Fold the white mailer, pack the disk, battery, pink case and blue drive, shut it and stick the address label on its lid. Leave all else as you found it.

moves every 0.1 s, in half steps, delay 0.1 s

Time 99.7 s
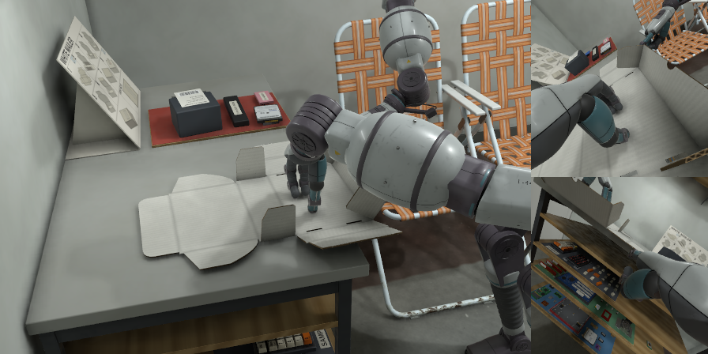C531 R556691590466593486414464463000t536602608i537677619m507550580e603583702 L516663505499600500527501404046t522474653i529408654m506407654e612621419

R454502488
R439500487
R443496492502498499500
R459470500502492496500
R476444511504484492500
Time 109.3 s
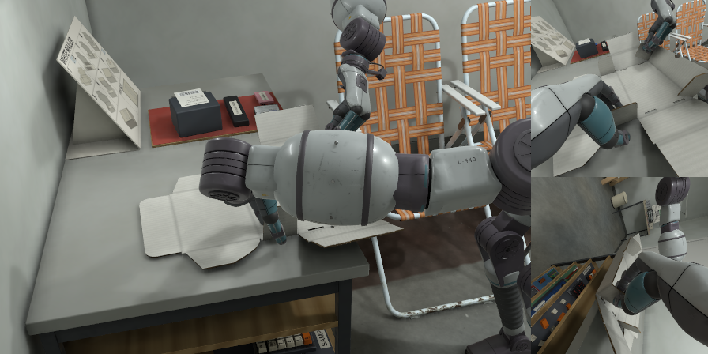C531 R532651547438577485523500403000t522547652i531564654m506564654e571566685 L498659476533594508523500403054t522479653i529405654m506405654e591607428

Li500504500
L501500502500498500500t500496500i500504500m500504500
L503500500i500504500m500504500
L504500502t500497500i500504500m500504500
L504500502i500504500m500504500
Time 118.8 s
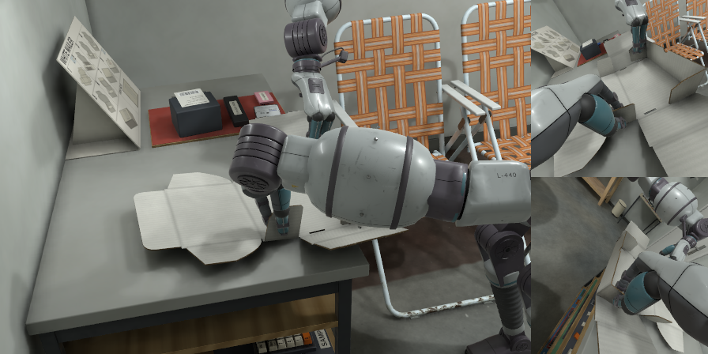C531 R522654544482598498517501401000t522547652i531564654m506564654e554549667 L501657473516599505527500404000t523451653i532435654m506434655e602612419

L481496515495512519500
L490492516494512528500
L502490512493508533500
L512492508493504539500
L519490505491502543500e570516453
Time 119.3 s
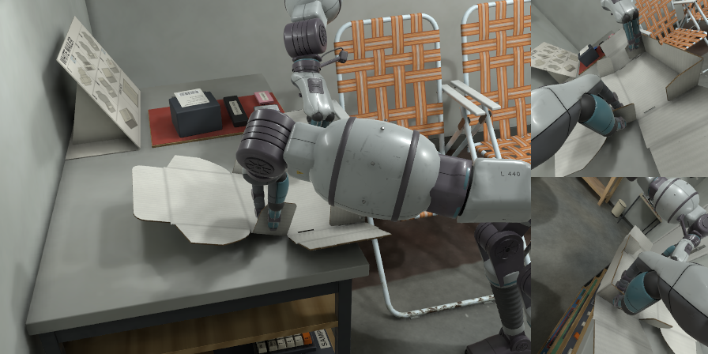C531 R521655544482598498517501401000t523547652i531564654m506563654e554549667 L497656477496600499519500402000t523451653i532435654m506434655e604613419

R500500500 L527492504492500545500e578516451
L528492503492500545500
L528496503492500545500
Rt506534484i498475488 L528500503492500545500
L530504502493500546500
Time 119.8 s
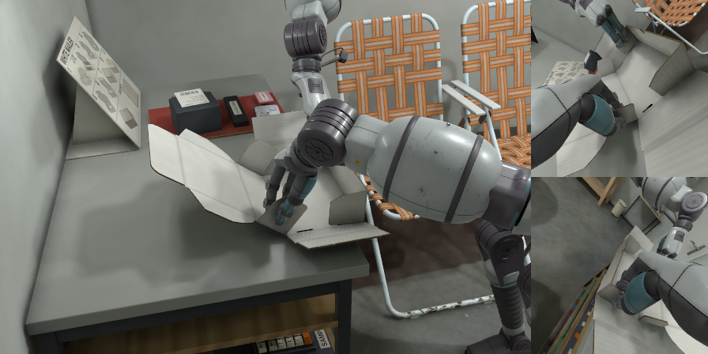C531 R521654544482598498517501401000t523547652i531564654m506563654e554549667 L502654478459591492519500402000t523451653i532435654m506434655e622617408

L530506502492502547500
L531508504490502546500
L529510505492500545500
L525512503492500545500
L525514503492500542500
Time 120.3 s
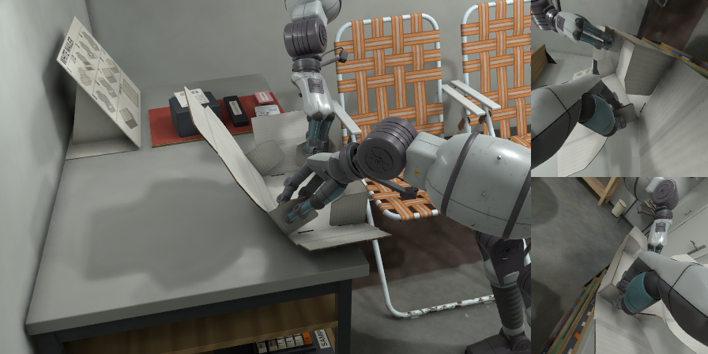C531 R522654544482598498517501401000t523547652i529564655m506563654e554549667 L508655478428568486519500402000t523451653i532435654m506434655e643623403

L522516503491500540500
L520516502491500537500m501516491
L515514503494500531500
L510512503496500521500
L504512502497500512500
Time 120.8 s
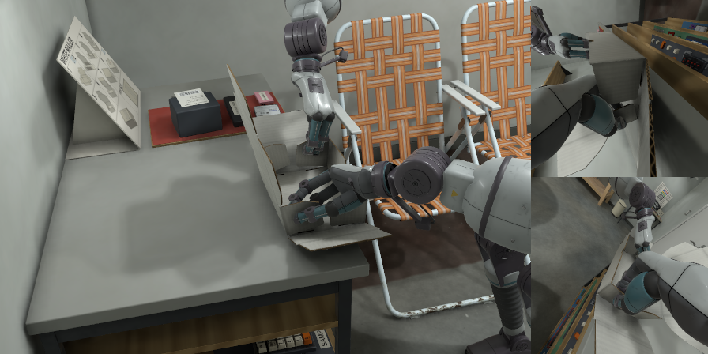C531 R522654544482598498517501401000t523547652i529564655m506563654e554549667 L512656479411543483518500402000t523451653i532435654m506434655e659630405

L500516500
L499516498
L499516498
hold
hold
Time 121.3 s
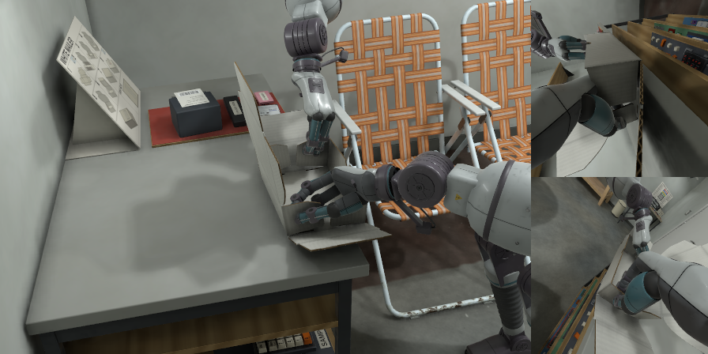C531 R522654544482598498517501401000t523547652i529564655m506563654e554549666 L512657479410540483518500402000t523451653i532435654m506434655e661632406

L500516497
R497500500 L502518499
L503516500
L503516500
Lt504466483i497520490m500513493
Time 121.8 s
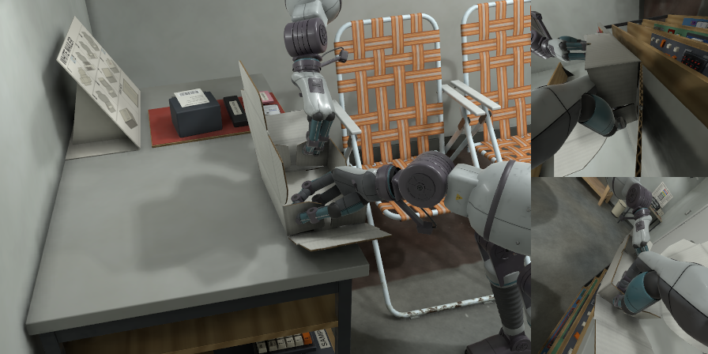C531 R522654544482598498517501401000t523547652i529564655m506563654e554549667 L513657479410541483518500402000t523451653i532435654m506434654e661632406

hold
R497502500
hold
Rt505534484m501491495
Rt504532486i500476489m501492496 Li504522490
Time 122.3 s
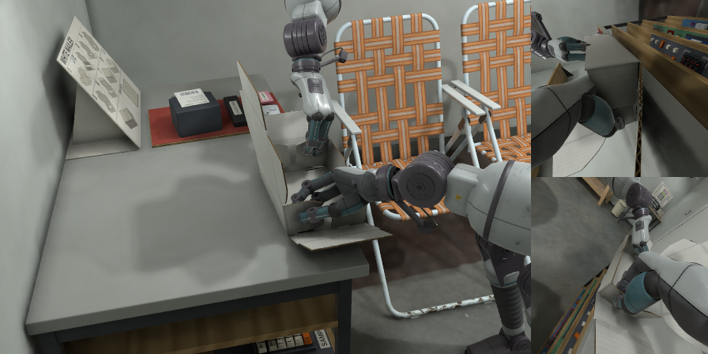C531 R521654544482598498517501401000t523547652i529564655m506563654e554549667 L513657479410541483518500402000t520451652i525434653m504434654e661632406

Rt502516494i500488495m500496498
Rt501500500i501500500m499500500
Rt500499500i501501500
Ri500501500m500501500
Rt500500499m500501500 Lt505466484
Rt500500499i499501500m500502500
Rt500496500i499506500m500507500
Rt500491500i500513499m500512500
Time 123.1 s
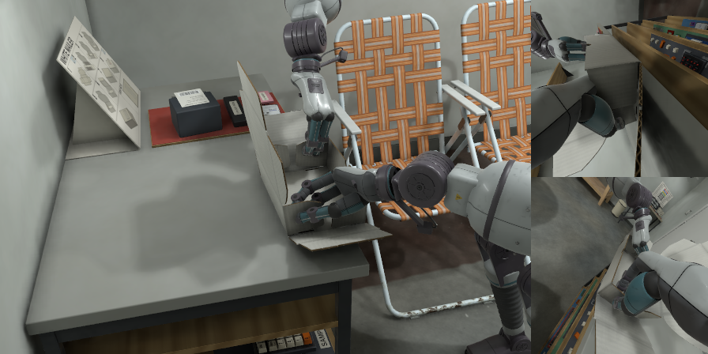C531 R521654544482598498517501402002t522544652i529567655m506565654e553549666 L513657479410541484518500402000t520451652i527434654m504434654e661631406

Rt499488500i501515499m500514500
Rt499488501i501513500m500513501
Rt499489501i501510501m500512501
Rt500491501i500509501m500511501
Ri500506500m500507500
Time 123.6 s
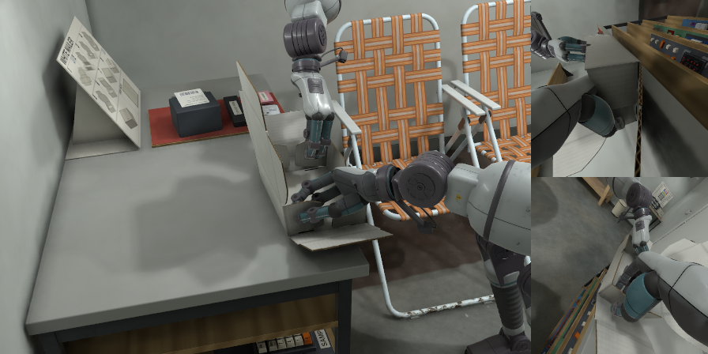C531 R521655544482598498517501402037t521528653i530586655m506585655e553549666 L513657479410541483518500402000t520451652i527434654m504434654e661632406

Rt500498500
Rt500501500
hold
R500484500 Lt504467485i502523489m502513494
R501462502
R500442503e511472514
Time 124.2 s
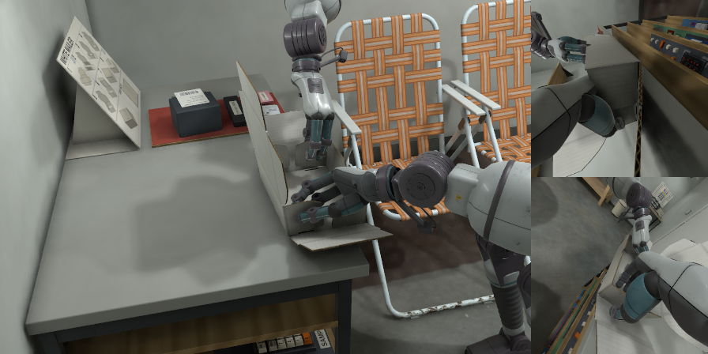C531 R521652544482598498517501402044t521526654i530590655m506590654e554548668 L513657479410541483518500402000t520451652i528434654m504434655e661632406

R497434505499500498500e515468519 Li500521490
R485438520501500494500
R470450539501498492500
R453462566503496485500 Li502523489
R436460587502496480500e527508534
